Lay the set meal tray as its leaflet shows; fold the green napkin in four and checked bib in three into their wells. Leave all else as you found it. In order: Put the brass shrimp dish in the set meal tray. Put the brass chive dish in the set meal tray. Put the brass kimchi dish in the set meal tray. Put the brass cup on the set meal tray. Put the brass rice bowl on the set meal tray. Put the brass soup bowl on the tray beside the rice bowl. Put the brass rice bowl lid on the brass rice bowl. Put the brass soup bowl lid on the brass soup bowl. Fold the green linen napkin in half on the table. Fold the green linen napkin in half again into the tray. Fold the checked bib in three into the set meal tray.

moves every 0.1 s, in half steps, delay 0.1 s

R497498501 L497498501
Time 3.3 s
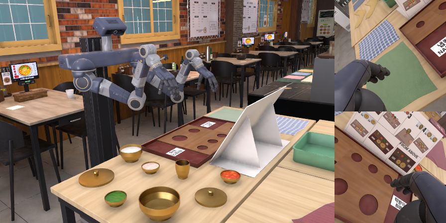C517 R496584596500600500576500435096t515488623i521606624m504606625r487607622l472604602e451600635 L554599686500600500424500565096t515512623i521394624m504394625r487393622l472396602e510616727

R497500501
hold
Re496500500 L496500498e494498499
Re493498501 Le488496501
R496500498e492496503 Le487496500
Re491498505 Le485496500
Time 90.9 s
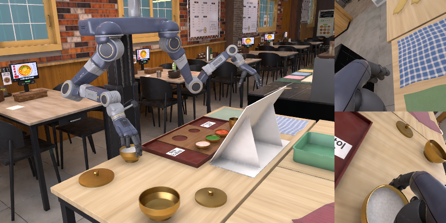C517 R455628528500600501564500423093t515491624i523599625m506600625r490540565l479539559e378576597 L618594672500600500406500535096t515512623i521394624m504394625r487393622l472396602e535590680

Ri499484502r500500497
Rt500534502i499481501m500481499r500500497l501500498
Rl501500498
Rr500500497l500500498
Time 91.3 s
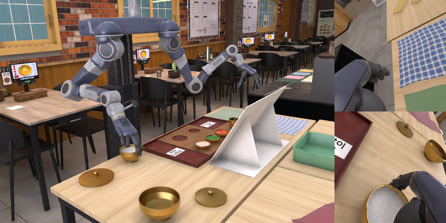C517 R455628528500600501564500423091t515493625i524598625m506599625r490540562l479539556e378576597 L618594672500600500406500535096t515512623i521394624m504394625r487393622l472396602e535590680

Rr500500497l500500498
hold
Rr500501498l500501498
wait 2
R498500499r500501499l500501499
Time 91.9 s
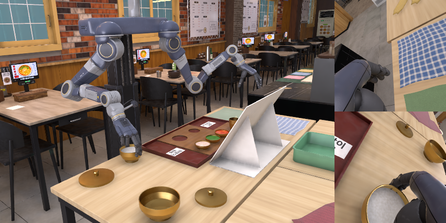C517 R455628528500600500564500423090t515493625i524598625m506599625r490541557l478541552e378576597 L618594672500600500406500535096t515512623i521394624m504394625r487393622l472396602e535590680

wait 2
R498488499r499501499l500501499
R497474501e495496496
R501456503e494496493
R504446506r500502499e498500490
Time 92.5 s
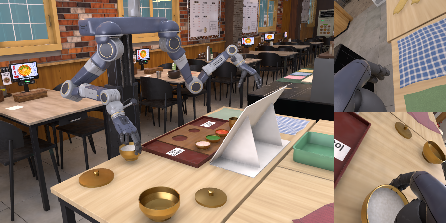C517 R455623528500600501564500423090t515494625i524598625m506599625r490542556l478542551e377576596 L618594672500600500406500535096t515512623i521394624m504394625r487393622l472396602e535590680

R522454519500494500500e504510486
R540472532500490500500e512518483
R551486539500488500500e517522482
R553492542500486500500e517522482
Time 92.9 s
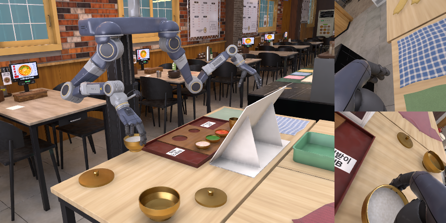C517 R463616534500600500568500427090t515494625i524598625m506599625r490543556l478542551e379579593 L618594672500600500406500535096t515512623i521394624m504394625r487393622l472396602e535590680

R551494543500486500500t502532503e520522481
R551492543500486500500e523524480
R552494541500486500500e528528478
R552496539501486498500e532530477
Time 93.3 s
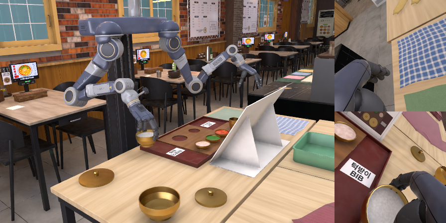C517 R474616543500600500576500435090t516493625i524598625m506599625r490543556l478542551e385584588 L618594672500600500406500535096t515512623i521394624m504394625r487393622l472396602e535590680

R552496541501486498500e535530476
R551496543500486500500
R550496545500486500500
R546496548500486500500
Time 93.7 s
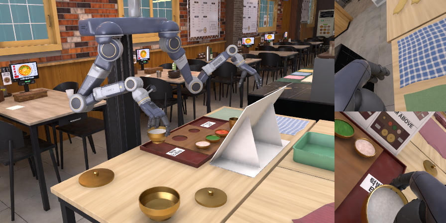C517 R486616552500600500582500443091t516493625i524598625m506599625r490543556l478542551e393590583 L618594672500600500406500535096t515512623i521394624m504394625r487393622l472396602e535590681

R543496550500486500500
R540496551501486498500
R540496551501486498500
R538496551500488500500
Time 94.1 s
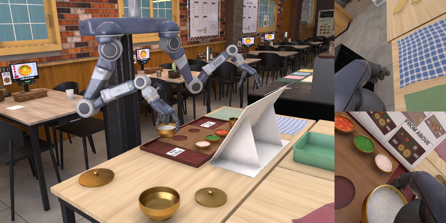C517 R496615563500600500588500452091t516493625i524598625m506599625r490543556l478542551e401595581 L618594672500600500406500535096t515512623i521394624m504394625r487393622l472396602e535590681

R539496549500488500500
R541498550501486498500
R542498552501486498500
R541498554500488500500
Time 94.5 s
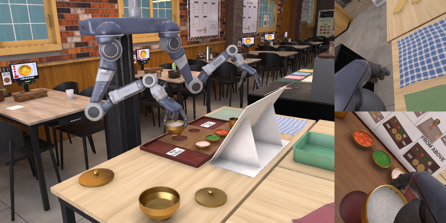C517 R505616574500600501592500461091t516493625i524598625m506599625r490543556l478542551e411598580 L618594672500600500406500535096t515512623i521394624m504394625r487393622l472396602e535590681

R540496551500490500500
R540496551501492498500
R540498551501494498500
R538498552500494500500
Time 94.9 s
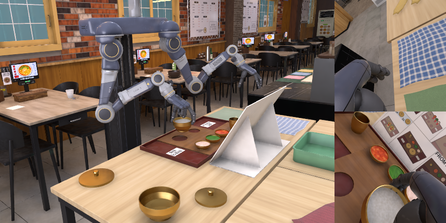C517 R515616586500600501594500467091t516493625i524598625m506599625r490543556l478542551e422601581 L618594673500600500406500535096t515512623i521394624m504394625r487393622l472396602e535590681

R538498552500494500500t500532503i498481502
R538500552501494498500
R538500552
R537502550500496500500
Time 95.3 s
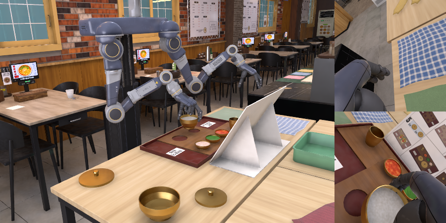C517 R524616597500600501596500470091t515493625i524598625m506599625r490543556l478542551e432601583 L618594673500600500406500535096t515512623i521394624m504394625r487393622l472396602e535590680

R528512539500496500500
R519522526501496498500
R509524513
R500518504
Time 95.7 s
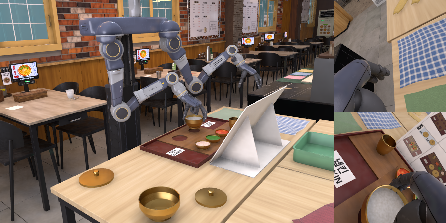C517 R529621604500600501596500473091t515493625i524598625m506599625r490543556l478542551e436601584 L618594673500600500406500535096t515512623i521394624m504394625r487393622l472396602e535590680

R496508500
R498500499
hold
R498496499
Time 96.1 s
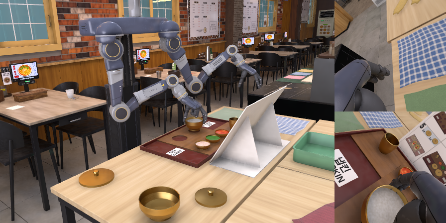C517 R529623604500600501596500473091t515493625i524598625m506599625r490543556l478542551e435601584 L618594672500600500406500535096t515512623i521394624m504394625r487393622l472396602e535590680

hold
R496502500
R494506499
R494508499
R496508500498500499500
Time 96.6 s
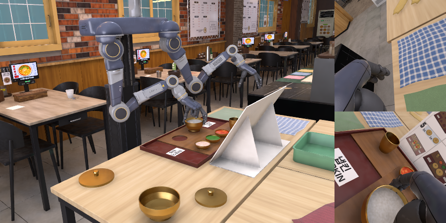C517 R528624604500600501596500473091t515493625i524598625m506599625r490543556l478542551e434601584 L618594672500600500406500535096t515512623i521394624m504394625r487393622l472396602e535590680

R497508501
R497506501
R496502500
hold
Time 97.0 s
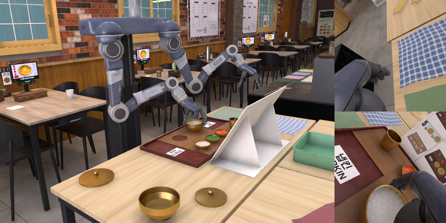C517 R528626604501600500596499473091t515493625i524598625m506599625r490543556l478542551e434601584 L618594673500600500406500535096t515512623i521394624m504394625r487393622l472396602e535590680

R496500498t499531503m500481500
hold
R496502498t499523503i499486501m500486500
Rt500508502i500495501m500495500
Rt500499500i500501500m500501500
Rt500498500i500502501m500502500
Rt500498500i500502501m500503500
R497502501500500500500i500503500m500504500
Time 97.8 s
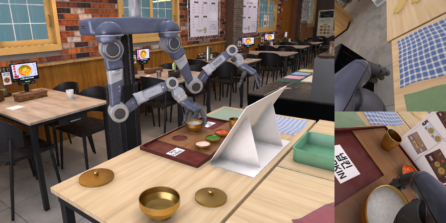C517 R528626604500600500596500473096t516489623i524602625m506601625r490543556l478542551e434601584 L618594673500600500406500535096t515512623i521394624m504394625r487393622l472396602e535590680

Rt500499500i499504499m500506500r500498504l501498503
Rm500504500l500499503
Ri499503499r500498507l501498505
R496498498r500500504l500499503
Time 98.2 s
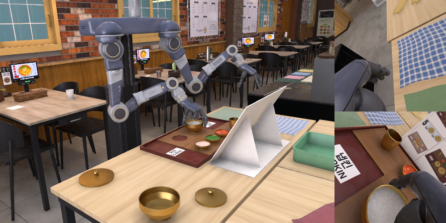C517 R528626604500600500596500473096t516488623i524606624m506606626r490541559l478541554e434601584 L618594672500600500406500535096t515512623i521394624m504394625r487393622l472396602e535590680

Rr500500502l500500502
R498498499r500500502l500500502
Ri500499501
Rr500500502
Rr500500502l500500502
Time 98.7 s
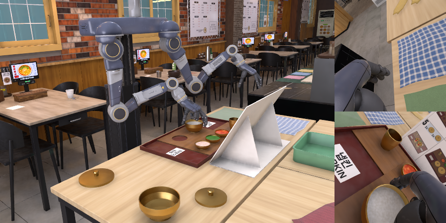C517 R528626604500600500596500473096t516488623i523606624m506606626r490541564l478540558e434601584 L618594673500600500406500535096t515512623i521394624m504394625r487393622l472396602e535590680

hold
hold
Rr500499501l501499501
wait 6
R497480501
R496460498
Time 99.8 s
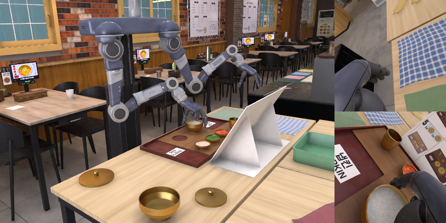C517 R528625604500600500596500473096t516488623i523606624m506606626r490540566l479539560e434601584 L618594672500600500406500535096t515512623i521394624m504394625r487393622l472396602e535590680

R494442489500502500500
R490436473500504500500
R480452447500506500500
R474476422500510500500
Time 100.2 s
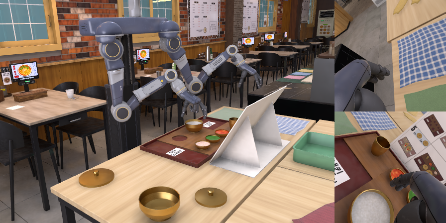C517 R526613598500600500595500470096t516488623i523606624m506606626r490540566l479539560e436601584 L618594673500600500406500535096t515512623i521394624m504394625r487393622l472396602e535590680

R468486411500514500500
R467486408500514500500
R470490407500512500500
R471496405500512500500
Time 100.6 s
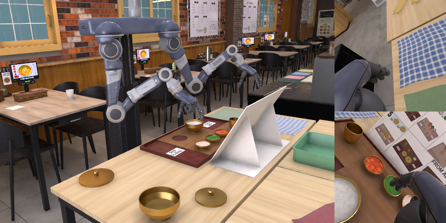C517 R520610578500600500592500461096t516488623i523606624m506606626r490540566l479539560e430601583 L618594672500600500406500535096t515512623i521394624m504394625r487393622l472396602e535590680

R471498405499514502500
R471500405499514502500
R471502405498514499500
R471502405498514499500
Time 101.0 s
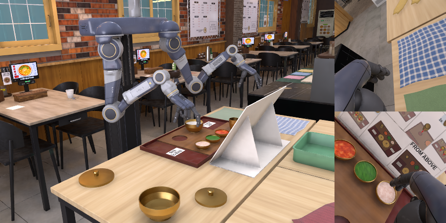C517 R514611557500600500587500452096t516488623i523606624m506606626r490540566l479539560e428601584 L618594673500600500406500535096t515512623i521394624m504394625r487393622l472396602e535590681

R469500404500512500500
R470498403500512500500
R471498405498514499500
R472498408498514499500
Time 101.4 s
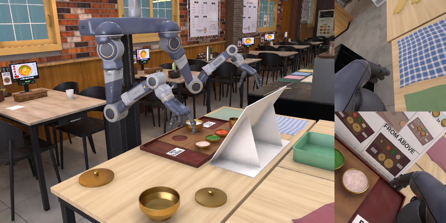C517 R508611536500600500582500443096t516488623i523606624m506606626r490540566l479539560e432601585 L618594672500600500406500535096t515512623i521394624m504394625r487393622l472396602e535590681

R470500407500514500500e548498496
R471500405500514500500
R473500406500512500500
R471498405498514499500
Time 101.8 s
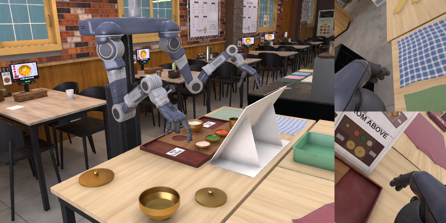C517 R503611515500600501576501435096t516488623i523606624m506606626r490540566l479539560e444600582 L618594673500600500406500535096t515512623i521394624m504394625r487393622l472396602e535590681

R471498405498514499500
R469498404497514501500
R469498404499514502500
R469500404500514500500
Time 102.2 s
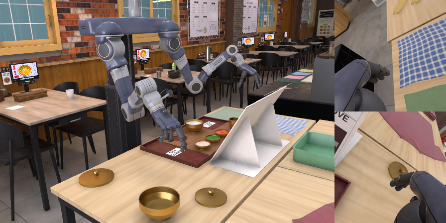C517 R497610494500600501569501428096t516488623i523606624m506606626r490540566l479539560e456597573 L618594672500600500406500535096t515512623i521394624m504394625r487393622l472396602e535590681

R469502404498512499500
R467502404498512499500
R466502405498514499500
R471500405497514501500
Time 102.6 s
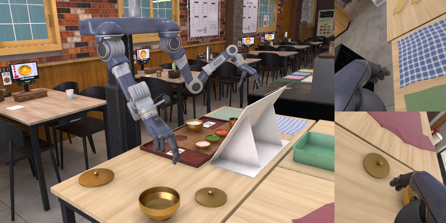C517 R490611473500600501562501421096t516488623i523606624m506606626r490540566l479539560e463590560 L618594672500600500406500535096t515512623i521394624m504394625r487393622l472396602e535590681

R477502406497514501500e523460436
R484504405498512499500
R495508405498512499500
R500510408497510501500
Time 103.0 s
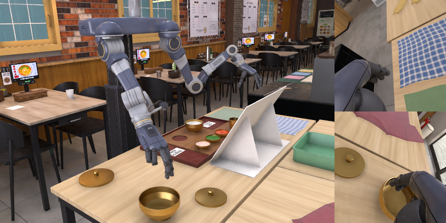C517 R487612451500600501554501416096t516488623i523606624m506606626r490540566l479539560e467581545 L618594672500600500406500535096t515512623i521394624m504394625r487393622l472396602e535590681

R505508417497508501500
R504508429498508499500
R500506447498506499500
R499502464498504499500
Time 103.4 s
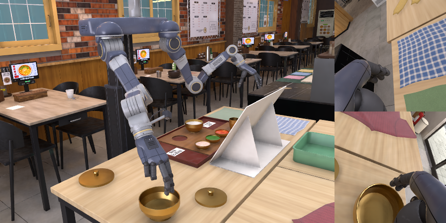C517 R487614436500600501550501413096t516488623i523606624m506606626r490540566l479539560e465571532 L618594672500600500406500535096t515512623i521394624m504394625r487393622l472396602e535590681

R499500482
hold
hold
hold
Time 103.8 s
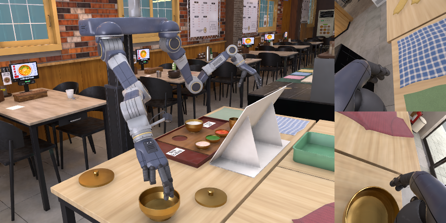C517 R487615433500600501549501413096t516488623i523606624m506606626r490540566l479539560e464569530 L618594672500600500406500535096t515512623i521394624m504394625r487393622l472396602e535590681

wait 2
Rt499499500i500501500
Rt500493497i500508496m500505497r500499505l500500501
Rt499485492i499515491m499513492r498509529l500500515
Rt500480487i498520486m498518488r495543547l497521540
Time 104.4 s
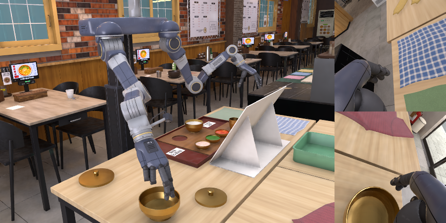C517 R488615433500600501549500413096t515481620i523611622m506611623r490539575l479538563e464569530 L618594672500600500406500535096t515512623i521394624m504394625r487393622l472396602e535590681

Rt503482486i498518487m498518487r494578537l492562539
Rt500489490i499511489m499513489r498580511l490584509
Rt501495495l494563489
Rt498499498m500503497r503520491l498530480
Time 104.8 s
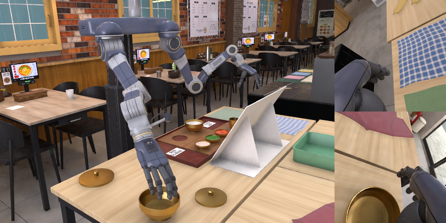C517 R488615433500600501549501413096t516464607i521629608m504630608r486623609l470616593e464569530 L618594672500600500406500535096t515512623i521394624m504394625r487393622l472396602e535590681

Rr502507495l500509490
R497502501
R497510503
R497520505
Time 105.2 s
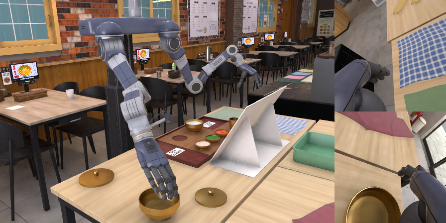C517 R487616433500600501549500413096t515464606i521630607m504630608r488630604l470624584e464569531 L618594672500600500406500535096t515512623i521394624m504394625r487393622l472396602e535590681

R499528506r500501500
R501534507
R498536508
R498534508
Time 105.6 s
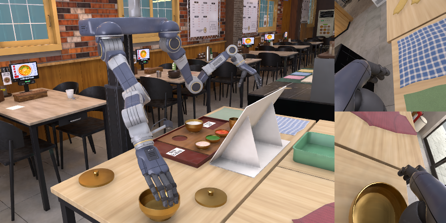C517 R488623434500600501549501413096t515464606i521630607m504630608r488631604l470624584e463571532 L618594672500600500406500535096t515512623i521394624m504394625r487393622l472396602e535590681

R501532507
R502526505
R500518504
R498510504
